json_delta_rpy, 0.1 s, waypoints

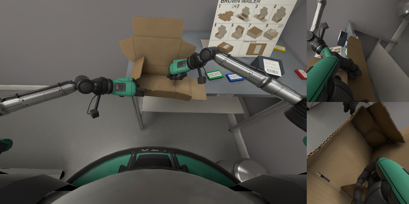R 507 -112 37, 23 -2 -97, 13 99 1, 0, tips 17 35 106, 20 49 107, 7 45 59, -10 43 56, -22 42 51. L 399 87 60, 48 -23 -85, 11 97 -20, 51, tips 15 -14 124, 24 -80 126, 6 -80 125, -9 -40 66, -21 -39 60. Base. Head 0 57. Camera 86 1 516, 50 0 -87, 0 -100 0

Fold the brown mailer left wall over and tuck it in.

{"right": {"position": {"x": -2.2, "y": -2.6, "z": -18.0}, "rotation": {"roll": 0.1, "pitch": 1.9, "yaw": 1.0}, "thumb": {"thumb_x": 3.8, "thumb_y": 19.4, "thumb_z": -12.7}, "index": {"index_x": 4.1, "index_y": -15.5, "index_z": -13.1}, "middle": {"middle_x": -0.4, "middle_y": -0.5, "middle_z": 3.6}, "ring": {"ring_x": -0.1, "ring_y": 0.3, "ring_z": -0.2}, "little": {"little_x": 0.4, "little_y": 0.0, "little_z": 0.1}}, "left": {"position": {"x": 12.0, "y": -2.0, "z": -2.0}, "rotation": {"roll": 0.1, "pitch": 0.1, "yaw": 0.1}, "grip": 0.52, "thumb": {"thumb_x": 0.1, "thumb_y": -0.1, "thumb_z": 0.0}, "index": {"index_x": 0.0, "index_y": -0.3, "index_z": 0.0}, "middle": {"middle_x": -0.1, "middle_y": -0.1, "middle_z": 0.1}, "ring": {"ring_x": -0.2, "ring_y": -0.1, "ring_z": 0.3}, "little": {"little_x": 0.1, "little_y": -0.1, "little_z": 0.0}}, "base": {"forward": 0.3, "left": 0.1, "turn_left": 0.0}, "head": {"pan": 0.0, "tilt": -0.3}}
